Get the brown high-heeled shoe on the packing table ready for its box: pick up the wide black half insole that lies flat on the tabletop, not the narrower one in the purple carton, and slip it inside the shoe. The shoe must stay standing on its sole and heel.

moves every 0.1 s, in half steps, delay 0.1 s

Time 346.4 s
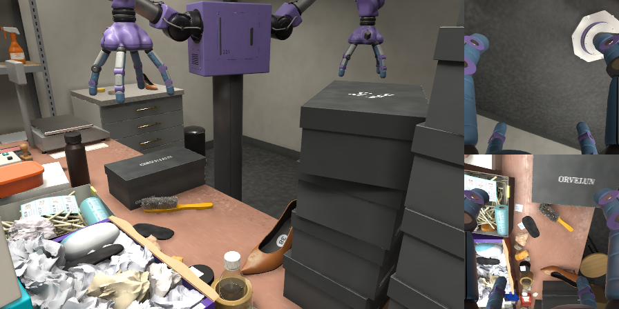C520 R430539491500600500600500501195t500390679i609500679m500609679r391500679 L638539610500600500411500454196t500610679i610500679m500390679r390500679

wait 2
R502502500
R506504501501498498500
R509508502501498496500
R513512503501498494500
R517514504502496491500
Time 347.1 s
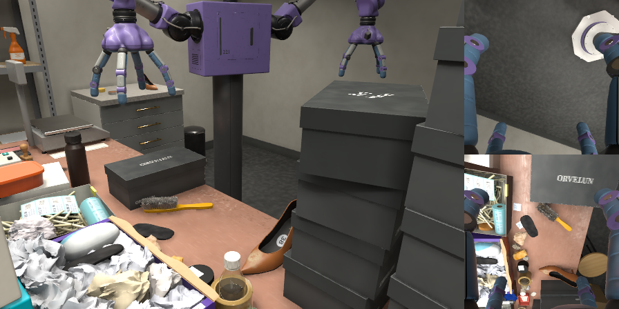C520 R431540491502600501600498502195t500390679i609500679m500609679r391500679 L638539610500600500411500454196t500610679i610500679m500390679r390500679

R522516505502494489500
R524520505503494487500
R528522506503494485500
R532524507502494483500
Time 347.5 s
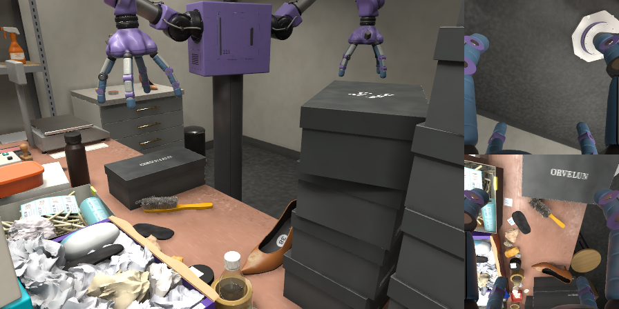C520 R436544492510599503599490506195t500390679i609500679m500609679r391500679 L638539610500600500411500454196t500610679i610500679m500390679r390500679

R537524508502496481500
R539526507504496481500
R541526509503494479500
R545526508501494477500
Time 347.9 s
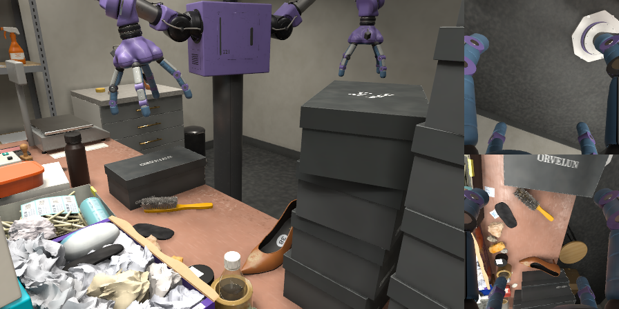C520 R444549494523597506597477509195t500390679i609500679m500609679r391500679 L638539610500600500411500454196t500610679i610500679m500390679r390500679

R547526509500496473500
R549524509502498473500
R551522507501498471500
R551522507499500469500
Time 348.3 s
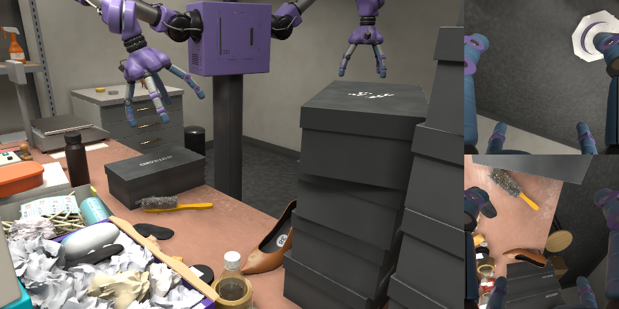C520 R454554496538592507592461511195t500390679i609500679m500609679r391500679 L638539610500600500411500454196t500610679i610500679m500390679r390500679

R552522504499502469500
R552518502501506467500
R551518500499508467500
R549516497499510467500
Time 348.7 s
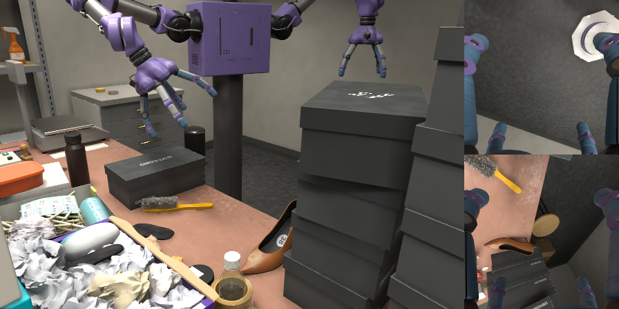C520 R465558497557582507581443510195t500390679i609500679m500609679r391500679 L638539610500600500411500454196t500610679i610500679m500390679r390500679

R546516493499512467500
R540516489499516469500
R534516486499520469500
R528516481498522472500
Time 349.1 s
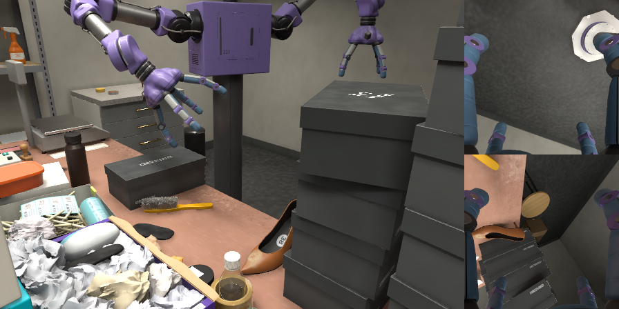C520 R477561495576565500565424503195t500390679i609500679m500609679r391500679 L638539610500600500411500454196t500610679i610500679m500390679r390500679

R524520478498524474500
R515522476500528475500
R506528472501532477500
R497534470502536481500
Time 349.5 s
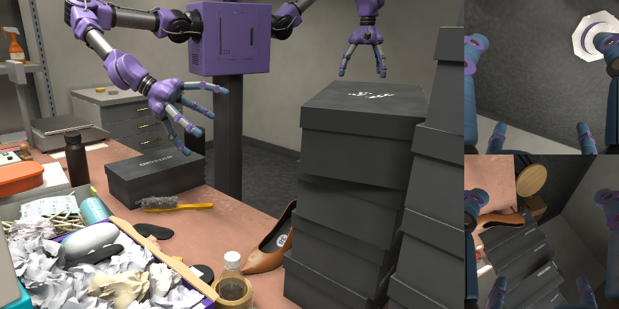C520 R481565490585550485549413493195t500390679i609500679m500609679r391500679 L638539610500600500411500454196t500610679i610500679m500390679r390500679

R488540468503538485500
R480544466504538489500
R469546464504540493500
R458550462505542497500
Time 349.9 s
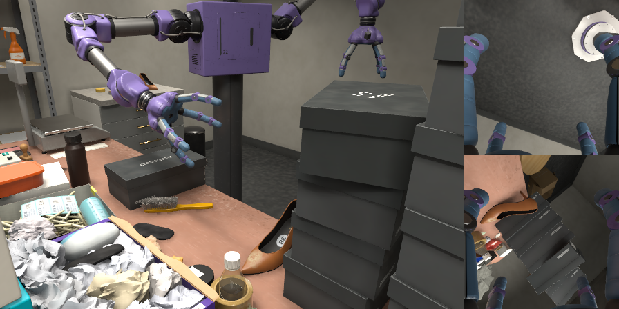C520 R478573483583542463537409479195t500390679i609500679m500609679r391500679 L638539610500600500411500454196t500610679i610500679m500390679r390500679

R449550458506544501500
R441546456505544503500
R436540453504544507500
R431532452503542512500
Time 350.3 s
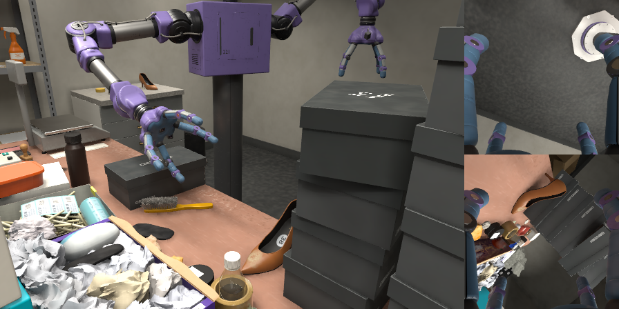C520 R466583473568544442528410466195t500390679i609500679m500609679r391500679 L638539610500600500411500454196t500610679i610500679m500390679r390500679

R431524450504540516500
R433516450504536518500
R435508451504534518500
R440502454506532519500
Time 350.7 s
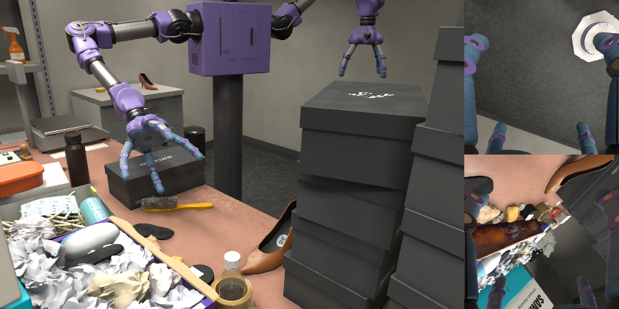C520 R451587463546551427527414456195t500390679i609500679m500609679r391500679 L638539610500600500411500454196t500610679i610500679m500390679r390500679

R441500458508530519500
R445496466510524518500
R451494474512520518500
R459492481514518515500
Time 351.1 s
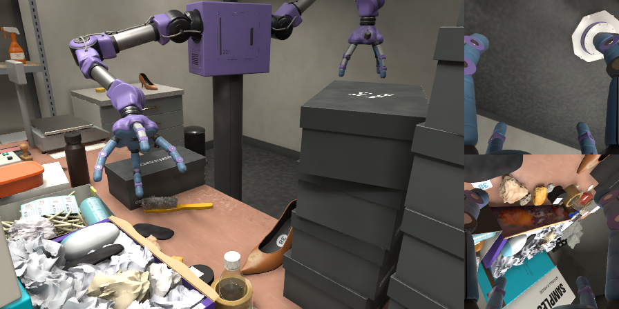C520 R439587455527559424528420447195t500390679i610500679m500609679r391500679 L638539610500600500411500454196t500610679i610500679m500390679r390500679

R466494487516514515500
R472496494518510514500
R480498501520506514500
R484500504520502514500
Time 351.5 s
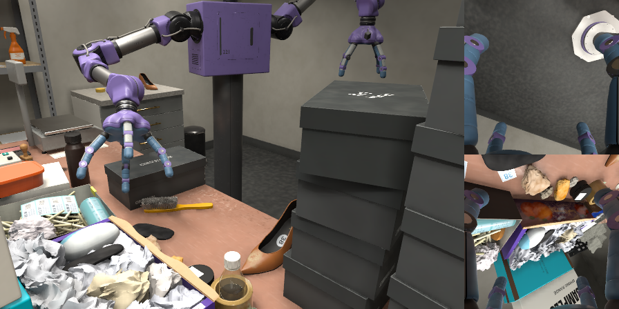C520 R431587453512572431531431434195t500390679i610500679m500609679r391500679 L638539610500600500411500454196t500610679i610500679m500390679r390500679

R487500507520496516500
R490500509522492515500
R494502510522488515500
R496504511520484516500
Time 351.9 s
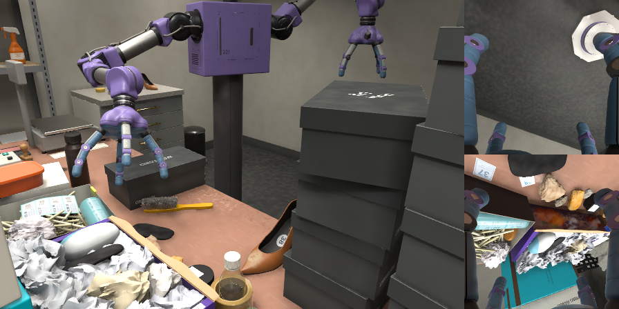C520 R428587455506582443540446426195t500390679i610500679m500609679r391500679 L638539610500600500411500454196t500610679i610500679m500390679r390500679

R498504511520480516500
R500504508520476516500
R504506507520472516500
R506506509518470516500
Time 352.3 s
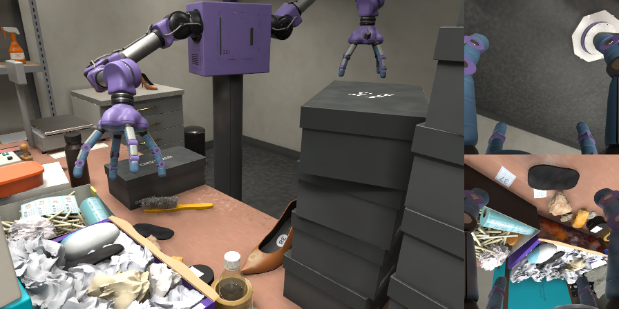C520 R428588458504590457558463428195t500390679i610500679m500609679r391500679 L638539610500600500411500454196t500610679i610500679m500390679r390500679

R508506508518468516500
R510506508518464514500
R514506507518462514500
R514506507515462513500
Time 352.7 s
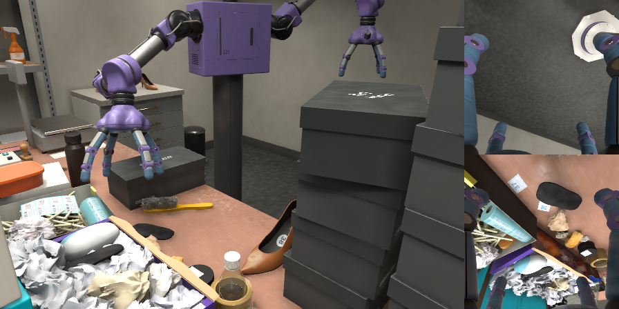C520 R430590460503595470578479441195t500390679i610500679m500609679r391500679 L638539610500600500411500454196t500610679i610500679m500390679r390500679

R518504506515462511500
R518502506514462509500
R521500503512462509500
R521500503512464509500
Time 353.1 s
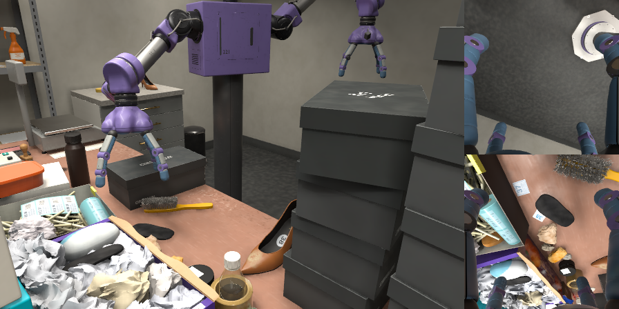C520 R433591462503598480592489462195t500390679i610500679m500609679r391500679 L638539610500600500411500454196t500610679i610500679m500390679r390500679

R523498503512464507500
R521496503510464506500
R521496503509466504500
R521496501509468504500
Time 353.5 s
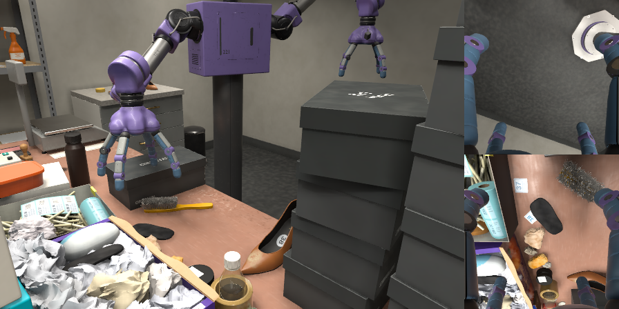C520 R438590463502599490600497491195t500390679i610500679m500609679r391500679 L638539610500600500411500454196t500610679i610500679m500390679r390500679

R520494499507468504500
R520492499505470505500
R521494501505474503500
R516494500505476503500
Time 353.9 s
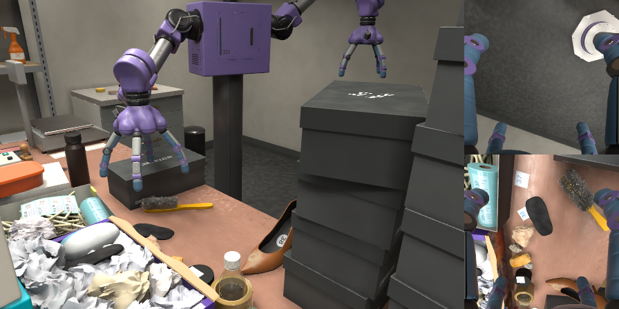C520 R442589463501600495599499514195t500390679i610500679m500609679r391500679 L638539610500600500411500454196t500610679i610500679m500390679r390500679

R514494499504478501500
R514494499504482501500
R512496499504484501500
R510496500502486501500
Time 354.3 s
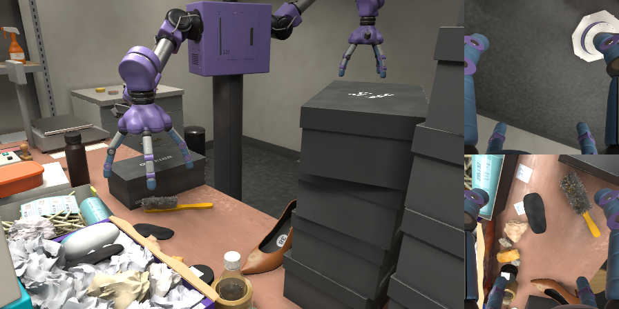C520 R445588463501600499596499529195t500390679i610500679m500609679r391500679 L638539610500600500411500454196t500610679i610500679m500390679r390500679

R508496498500488502500
R506496499500492502500
hold
R502500500502498500500
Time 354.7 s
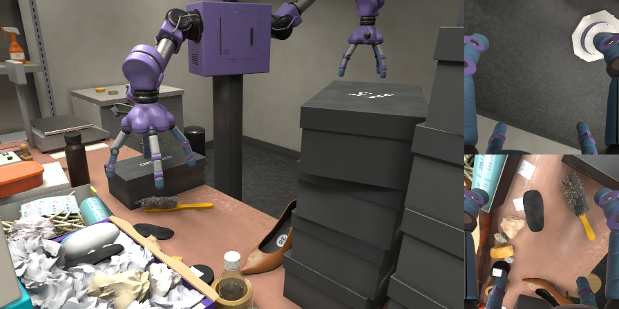C520 R447587463500600500593500536195t500390679i610500679m500609679r391500679 L638539610500600500411500454196t500610679i610500679m500390679r390500679

R500500500
hold
hold
R506526490498512500500t500506500i494500500m500494500r506500500
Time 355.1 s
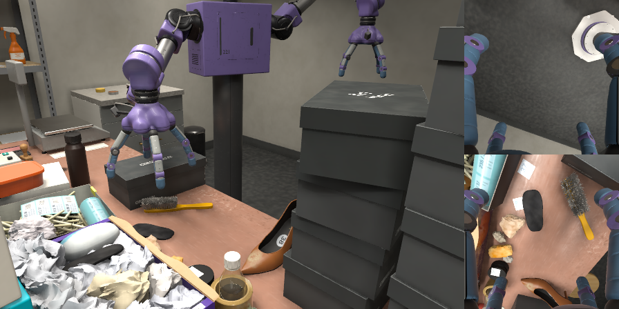C520 R447587463500600500593500537195t500390679i610500679m500609679r391500679 L638539610500600500411500454196t500610679i610500679m500390679r390500679

R512552481498524500500t500512500i488500500m500488500r512500500
R515566476500528500500t500511500i488500500m500489500r511500500
R515562476500528500500t500509500i489500500m500489500r511500500
R517562477498530500500t500506500i489500500m500489500r511500500
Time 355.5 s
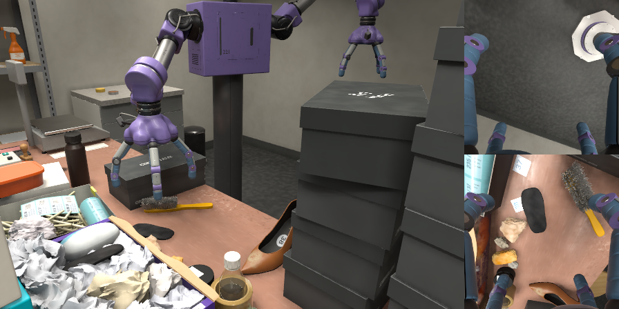C520 R449597459500600501598500522176t500402679i597500679m500598679r402500679 L638539610500600500411500454196t500610679i610500679m500390679r390500679

R519560477498530500500t500505500i489500500m500489500r511500500
R514560482498524500500t500505500i489500500m500489500r511500500
R511558487498518500500t500507500i489500500m500489500r511500500
R504556493498510500500t500508500i489500500m500489500r511500500
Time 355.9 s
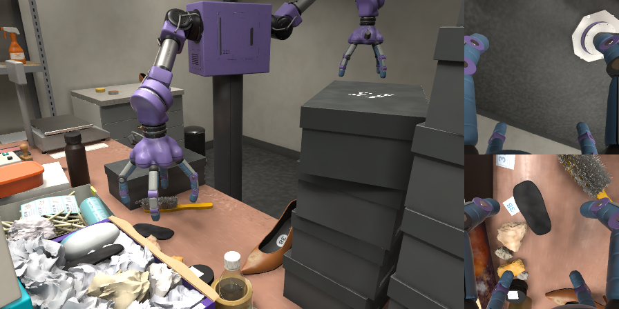C520 R452608456500600501600500504159t500408679i586500679m500586679r414500679 L638539610500600500411500454196t500610679i610500679m500390679r390500679

R503548497498504500500t500509500i489500500m500489500r511500500
R502530500t500509500i489500500m500489500r511500500
R500512500t500509500i488500500m500488500r512500500
Rt500509500i488500500m500488500r512500500
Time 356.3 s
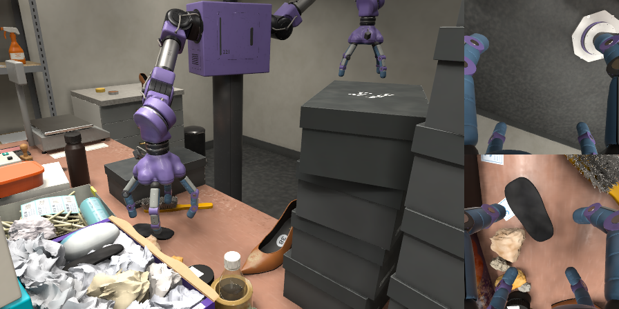C520 R453618455500600501600500500135t500419679i573500679m500573679r427500679 L638539610500600500411500454196t500610679i610500679m500390679r390500679

Rt500509500i488500500m500488500r512500500
Rt500510500i488500500m500488500r512500500
Rt500511500i488500500m500488500r512500500
Rt500512500i487500500m500487500r513500500
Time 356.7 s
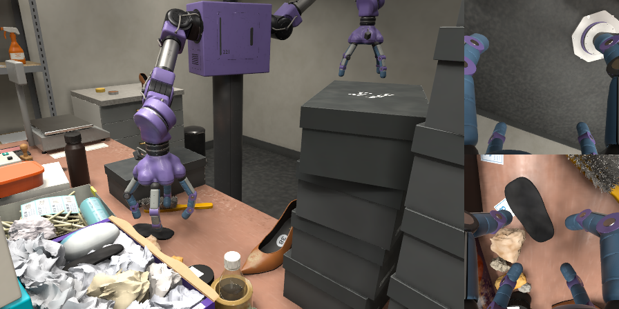C520 R453618455500600500600500500106t500432679i557500679m500558679r442500679 L638539610500600500411500454196t500610679i610500679m500390679r390500679

Rt500512500i487500500m500487500r513500500
Rt500513500i494500500m500494500r506500500
Rt500513500i495500500m500495500r505500500
Rt500506499i498500499m500498499r502500499
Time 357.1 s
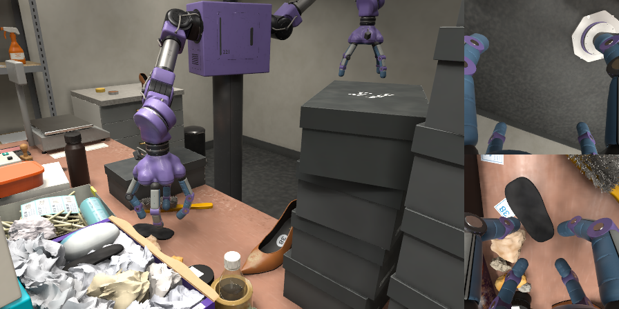C520 R453618455500600500600500500078t500447679i545500679m500545679r455500679 L638539610500600500411500454196t500610679i610500679m500390679r390500679

Rt500506498i487500496m500487496r513500496
R500502502t500505500i499500500m500498500r502500500
R503520503t500507498i491500497m500491497r509500497
R505540503t500513496i486500494m500486494r514500494
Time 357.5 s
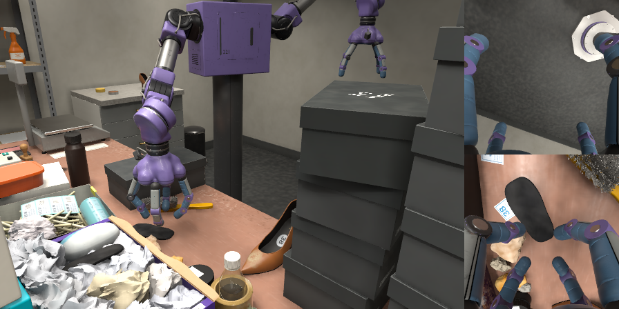C520 R453618455500600500600500500064t500455678i538500677m500538677r462500677 L638539610500600500411500454196t500610679i610500679m500390679r390500679

R505552503t500500501i504500501m500504501r496500501
R504550501t500497502
R502542501
R502532501
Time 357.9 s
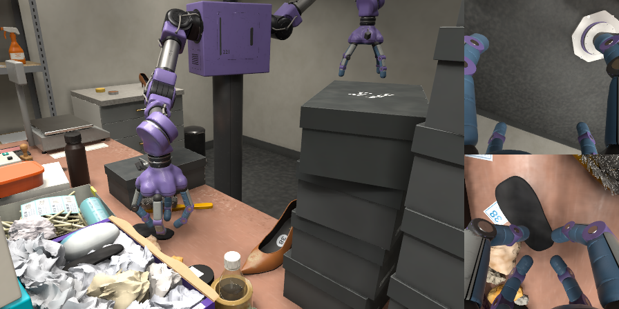C520 R454629455500600501600500500062t500458678i540500678m500540678r460500678 L638539610500600500411500454196t500610679i610500679m500390679r390500679

R506518509498494500500
R514506515498488500500
R519502520500484500500
R520502522500484500500
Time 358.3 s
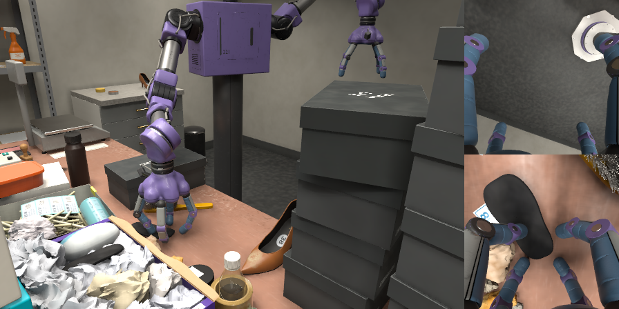C520 R456632457499600500600501505065t500457679i542500679m500542679r458500679 L638539610500600500411500454196t500610679i610500679m500390679r390500679

R521502520500484498500
R519502520501484498500
R513502513
R505500505
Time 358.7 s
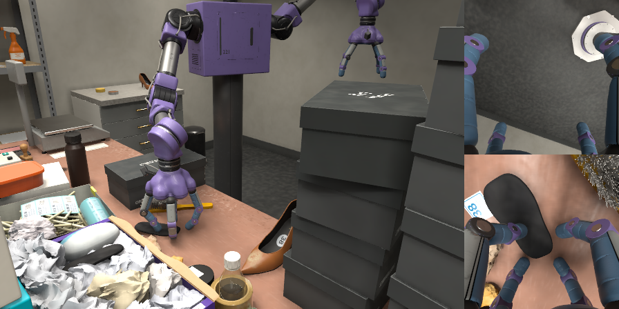C520 R460632461500600500599500517066t500457679i542500679m500542679r458500679 L638539610500600500411500454196t500610679i610500679m500390679r390500679

R502490500
R500478500
R500470500500500500500
R498470500500502500500t500494500i507500500m500507500r493500500
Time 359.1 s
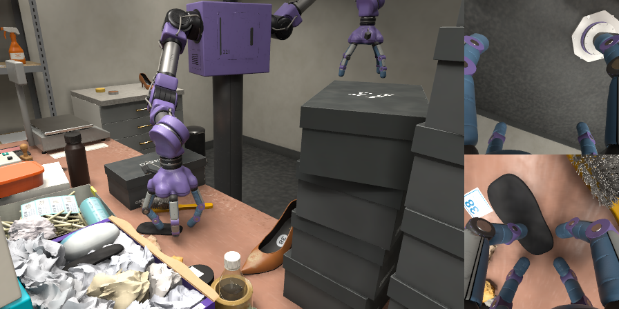C520 R460629461500600500599500517066t500457679i542500679m500542679r458500679 L638539610500600500411500454196t500610679i610500679m500390679r390500679

R500478498500512500500t500485500i515500500m500515500r485500500
R495486497500524500500
R495490495500530500500m500510500r490500500
R493490496502530500500i504500500
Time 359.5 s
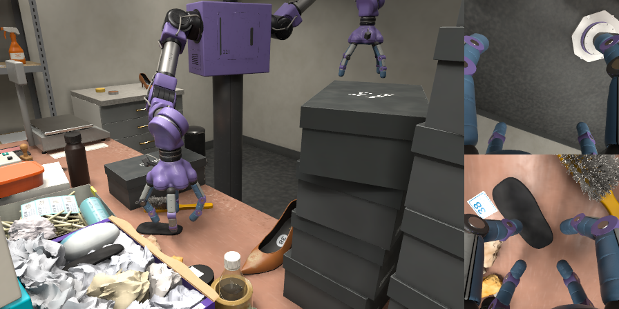C520 R459625461500600499600500505092t500444679i555500679m500555679r445500679 L638539610500600500411500454196t500610679i610500679m500390679r390500679

R493488497502530500500
R493490497500528500500
R495494497500518500500
hold
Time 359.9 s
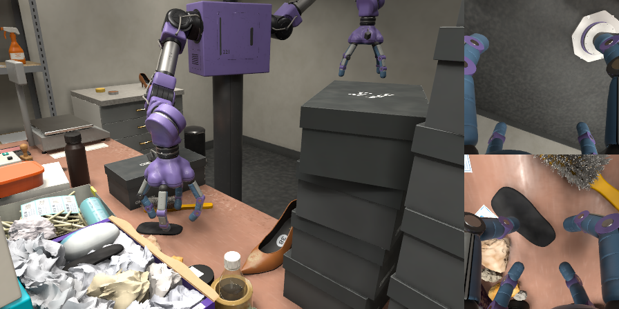C520 R458622460500600500599500484096t500442679i557500679m500558679r442500679 L638539610500600500411500454196t500610679i610500679m500390679r390500679

hold
hold
R500516500500496500500
R500532500500494500500
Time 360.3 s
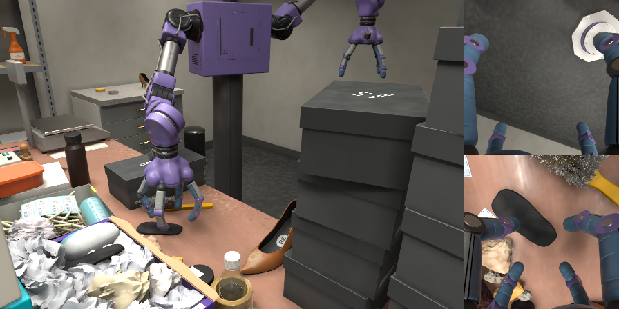C520 R458622460500600500599500483096t500442679i557500679m500558679r442500679 L638539610500600500411500454196t500610679i610500679m500390679r390500679

R498538500500494500500
R498532499498494500500
R498524499
R500518500
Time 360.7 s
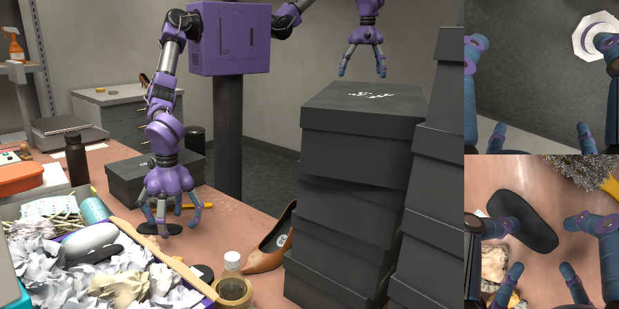C520 R458630460500600500599500488096t500442679i557500679m500558679r442500679 L638539610500600500411500454196t500610679i610500679m500390679r390500679

R500516502500500500500
R500514502
hold
R500508502
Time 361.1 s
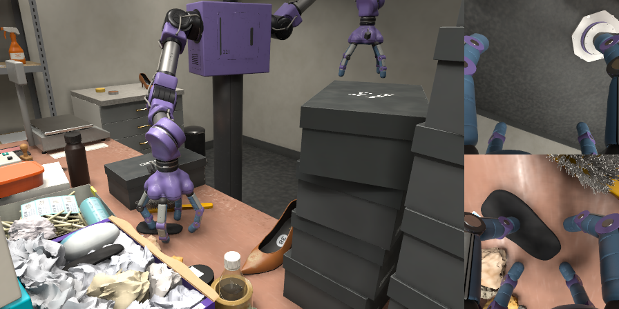C520 R458632460500600500599500488095t500443678i558500679m500557679r442500679 L638539610500600500411500454196t500610679i610500679m500390679r390500679

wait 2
Rt500511500i489500500m500489500r512500500
Ri488500500
Rt500511500i488500500m500488500r512500500
R502508501t500508500i489500500m500489500r510500500
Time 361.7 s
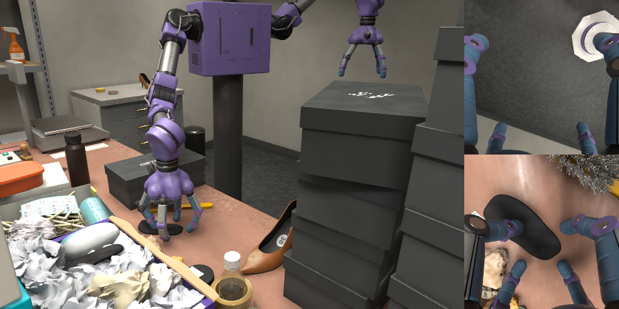C520 R457632460499600500599501488079t500450679i549500679m500549679r452500679 L638539610500600500411500454196t500610679i610500679m500390679r390500679

Rt500505499i494500498m500494498r506500498
Rt500512496i484500494m500484494r516500494
Rt500520493i475500489m500475489r526500489
Rt500520493i476500490m500476490r525500490
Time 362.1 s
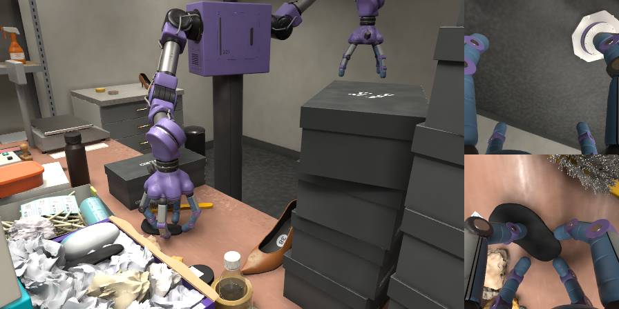C520 R457632460499600500599501488058t500459677i536500675m500536675r464500675 L638539610500600500411500454196t500610679i610500679m500390679r390500679

Rt500496503i509500505m500508505r491500505
R500504500t500494504i509500506m500509506r491500506
R500506500t500487507i519500509m500518509r481500509
Rt500491505i514500506m499513506
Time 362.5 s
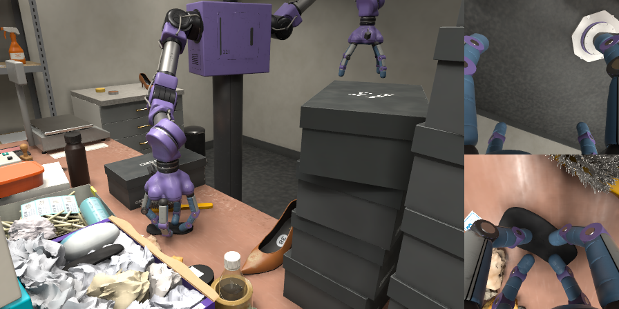C520 R458633460500600500599500488044t500467676i529500675m501530675r468500677 L638539610500600500411500454196t500610679i610500679m500390679r390500679

R500510502t500489505i515500506m499514506
Rt500490504i515499505m498514505r494500501
Rt500490504i514499505m498514504
Rt500490503i514499504m498514504r498500500
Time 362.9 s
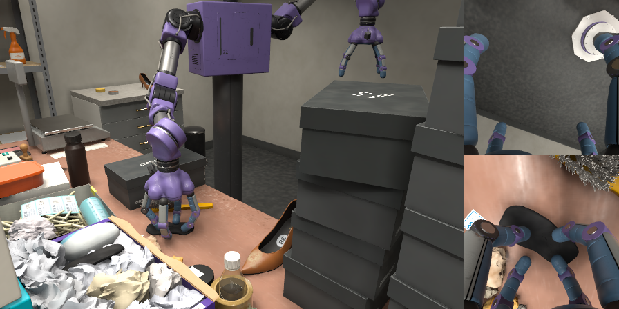C520 R458632459500600500599500488053t500463678i535501677m501535678r460500679 L638539610500600500411500454196t500610679i610500679m500390679r390500679

Rt500490503i514499504m497514504
Ri514499504r501500500
Rt500491503i514499504m497513504
R497514505t500503501i500499502m498499502r505500500
R497512505t500505500i497499501m499497501
R499512504t500505500i496499500m499496500r505500500
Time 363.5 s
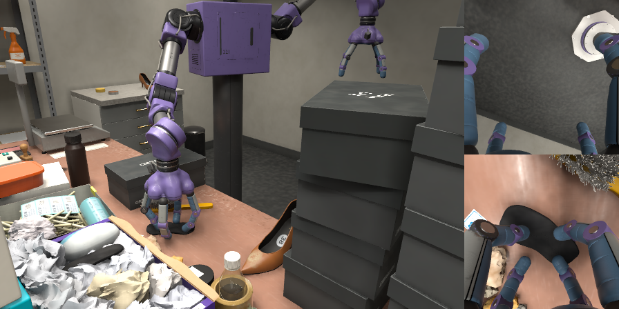C520 R458632460500600500599500488053t500464679i536501678m501536679r461500679 L638539610500600500411500454196t500610679i610500679m500390679r390500679

Rt500504500i497499501m499496500r505500500
Rt500503501i498499502m499496501r505500500
R499508502t500503501i498499502m499497501r505500500
Rt500503501i497499501m499497501r505500500
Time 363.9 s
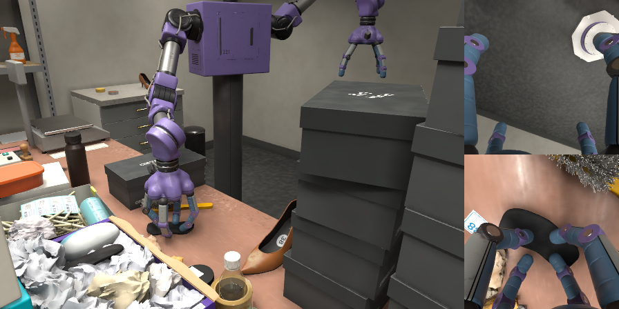C520 R458632460500600500599500488039t500471678i529501678m501529678r468500679 L638539610500600500411500454196t500610679i610500679m500390679r390500679

Rt500504501i496499501m499496501r505500500
Rt500504500i496499500m499496500r505500500
Rt500504500i496499500m499495500r505500500
Rt500505500i495500500m499495500r505500500
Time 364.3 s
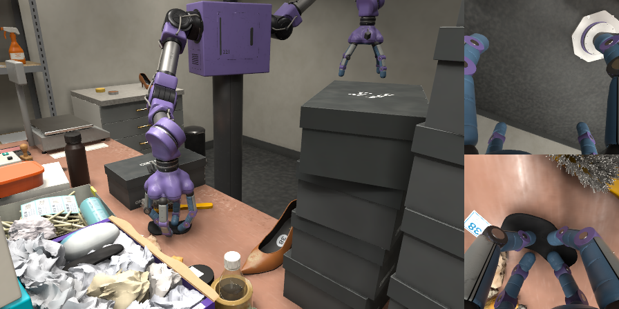C520 R458632460500600500599500488030t500475678i524500678m501525679r473500679 L638539610500600500411500454196t500610679i610500679m500390679r390500679

R500510502r505500500
Rt500504500i496500500m499495500r506500499
Rt500504500i496499500m499495500r506500500
Rt500504500i496499500m500495500r505500500
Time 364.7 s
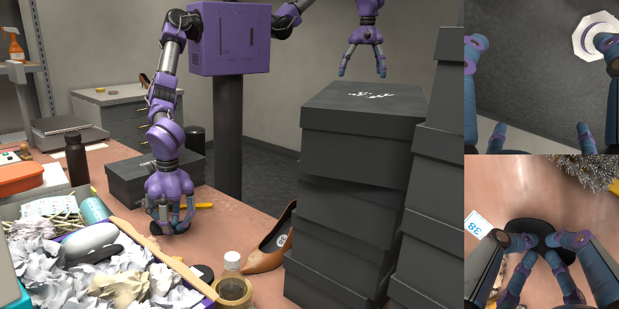C520 R458632460500600500599500488020t500481678i520501678m500520679r479500679 L638539610500600500411500454196t500610679i610500679m500390679r390500679

R500506502t500504500i496499500m500495500r505500500
R500486502t500504500i495500500m500495500r506500499
R500464502t500504500i495500500m500495500r506500499
R502446500t500505500i495500500m500494500r506500500
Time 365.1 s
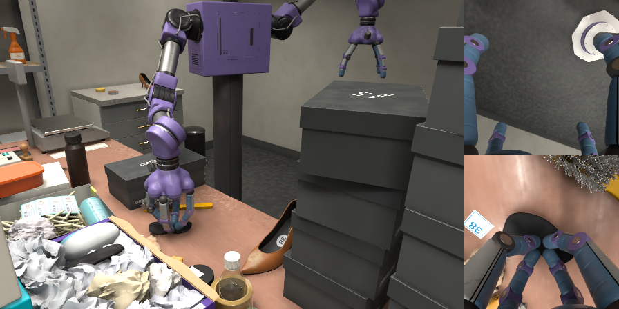C520 R458628460500600500599500488010t500485679i515500679m500514679r485500679 L638539610500600500411500454196t500610679i610500679m500390679r390500679

R508438498t500504500i495500500m500494500r505500500
R519436492t500505500i495500500m500494500r505500500
R531434484t500505499i494500499m500492500r506500499
R541432482t500506499i493500499m500494498r506500499
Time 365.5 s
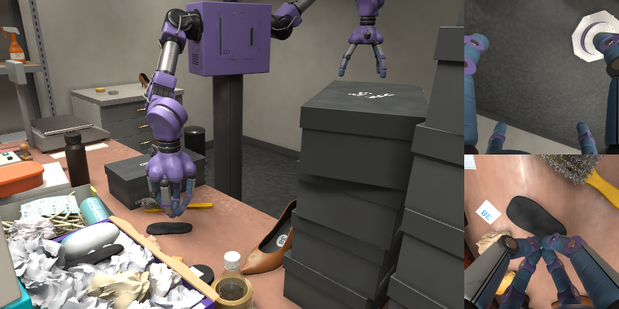C520 R462615459500600499599500488003t500488680i513500681m500511681r488500681 L638539610500600500411500454196t500610679i610500679m500390679r390500679

R540436485t500507496i489500494m500488493r511500494
R525460492t500515491i478500486m500476484r522500486
Rt500522485i468500477m500467476r533500477
Rt500523486i467500477m500466476r533500477
